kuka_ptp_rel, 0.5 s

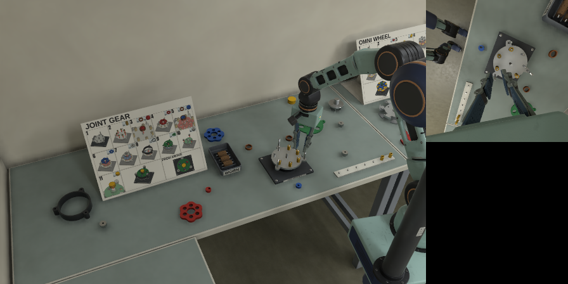R joints -11 37 11 98 -9 45 67, 520 169 138, 1 0 -100, 66 75 1, 25. Torso joints 395. Base. Camera -590 662 1224, 73 -11 -67, -16 -99 -2

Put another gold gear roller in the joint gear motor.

PTP_REL {A1 16.63, A2 -1.98, A3 0.94, A4 6.72, A5 -0.98, A6 -4.48, A7 -18.49}
